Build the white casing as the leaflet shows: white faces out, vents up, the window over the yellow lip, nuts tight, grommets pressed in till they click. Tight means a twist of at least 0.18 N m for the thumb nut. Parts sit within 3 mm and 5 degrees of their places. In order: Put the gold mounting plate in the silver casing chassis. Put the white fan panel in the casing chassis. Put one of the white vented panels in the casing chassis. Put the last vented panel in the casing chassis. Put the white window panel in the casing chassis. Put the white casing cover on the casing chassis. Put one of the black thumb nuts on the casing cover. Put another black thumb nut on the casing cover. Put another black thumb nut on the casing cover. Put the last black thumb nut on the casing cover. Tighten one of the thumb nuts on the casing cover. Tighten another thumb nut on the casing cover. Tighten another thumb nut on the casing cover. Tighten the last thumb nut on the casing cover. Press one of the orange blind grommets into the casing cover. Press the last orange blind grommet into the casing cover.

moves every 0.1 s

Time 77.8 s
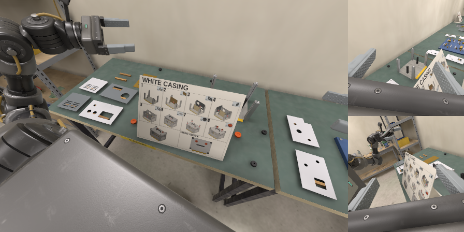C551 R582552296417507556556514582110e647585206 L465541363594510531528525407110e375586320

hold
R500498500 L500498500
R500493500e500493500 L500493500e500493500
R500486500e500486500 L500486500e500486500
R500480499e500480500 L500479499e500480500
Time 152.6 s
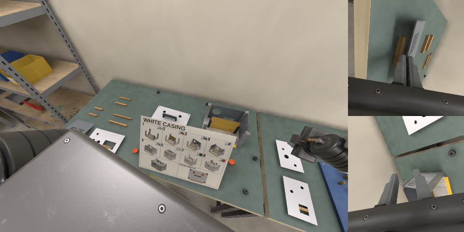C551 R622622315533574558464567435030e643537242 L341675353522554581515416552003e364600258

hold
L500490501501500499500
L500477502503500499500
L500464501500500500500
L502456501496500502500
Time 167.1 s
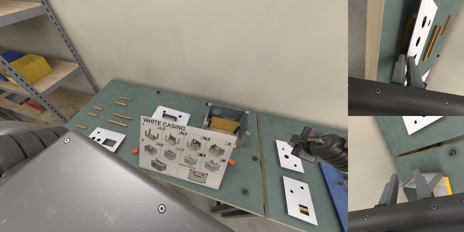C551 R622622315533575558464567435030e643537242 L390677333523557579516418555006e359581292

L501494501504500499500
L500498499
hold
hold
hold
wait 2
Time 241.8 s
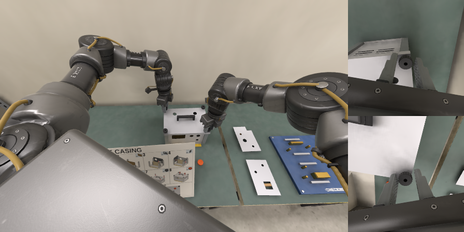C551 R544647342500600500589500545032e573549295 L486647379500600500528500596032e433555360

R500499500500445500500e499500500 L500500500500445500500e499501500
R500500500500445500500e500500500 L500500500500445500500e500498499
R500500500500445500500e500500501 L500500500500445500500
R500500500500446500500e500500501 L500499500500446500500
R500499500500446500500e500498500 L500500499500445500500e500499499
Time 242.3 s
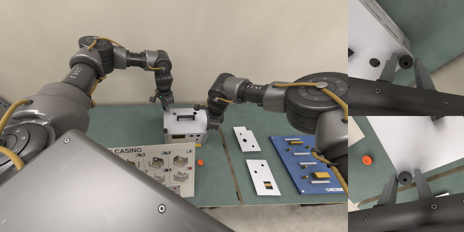C551 R544647343500600500515500599032e573549296 L486647379500600500438500578032e433556360

R500499500500446500500 L500500500500445500500
R500500499500453500481 L501499500500453500481e501499500
R500500499500472500500 L500500499499473500500
hold
L500500500500499500500
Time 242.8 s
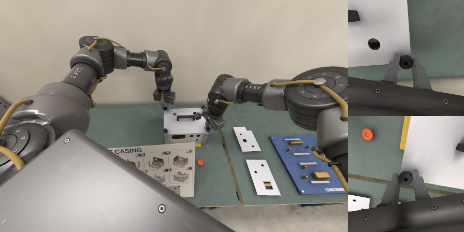C551 R544648342500600500455500589024e572546296 L486648379500600500404500527024e434556360

R500500501500510500500 L500500500500509500500
R500500501501533500500 L500500500500532500500
R500500501501553500500 L500500500500553500500
R500500501500563500500 L500500500500563500500e504489502
R500500501500565500500 L500500500500565500500
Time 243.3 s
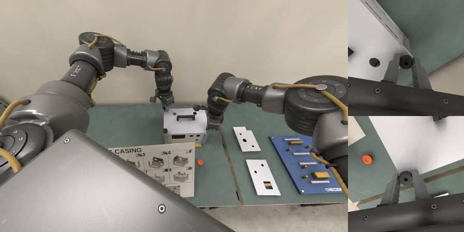C551 R544647342500600500524500597024e573551296 L486647379500600500446500584024e434553360

R500499501501565500500 L500500500500565500500
R500499501500566500500 L500500500500565500500e504488501
R500499501500565500500e502509499 L500500500500564500500
R500499502501565500500e501502500 L500500500500564500500
R500499502501564500500e500498501 L500500501500564500500
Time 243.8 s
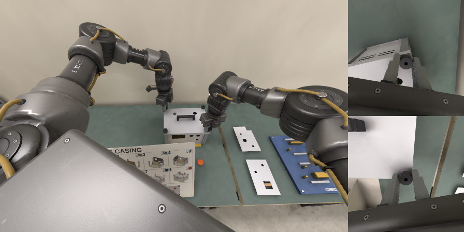C551 R544647342500600500598500520024e575557295 L486647379500600500552500586024e437548360

R500499502500565500500e499498500 L500499501500565500500
R501499502500566500500e500500500 L500499501500565500500
R501499502500566500500e501498499 L500499501500565500500e501496500
R501499502500565500500e500497500 L500499501500565500500
R501499502500565500500e500499500 L500499501500565500500e498502500
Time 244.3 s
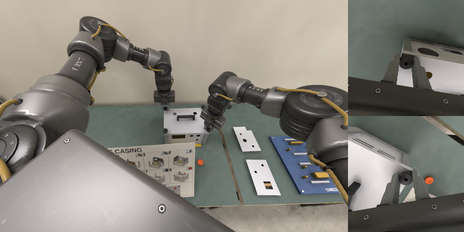C551 R544648342500600500560500420024e575556295 L486648379500600500599500490024e439544360

R501499501500565500500e501501500 L500499501500565500500
R501499501500564500500e501500500 L501499501500563499500e498502500
R501499501500565500500e500500501 L501499501500565500500
R502499501500565500500e500497500 L501499501500564500500e498502500
R501499501500565500500e500499499 L501499501500565499500
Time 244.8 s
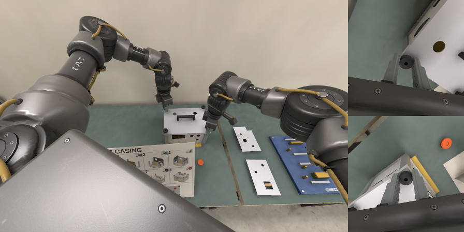C551 R544648342500600500454500411024e576557295 L486648379500600500534500406024e439544360

R501499501500565500500e500499500 L501499501500564499500e499502500
R501499500500564500500e500500501 L501499501500564500500
R501499500500565500500e500498500 L501499500500565500500e498502500
R501499500500565500500e500499500 L501499500500565500500
R501499500500555500510 L501499500500555500510
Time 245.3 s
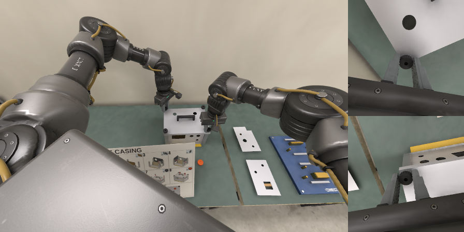C551 R544648342500600500400500502024e576557295 L486648379500600500431500428024e438544360

R501499500500532500508e500502500 L501499500500533500508
R501499500500511500500
hold
R499500499500490500500 L500500499500490500500
R499500499500467500500 L500500499500467500500
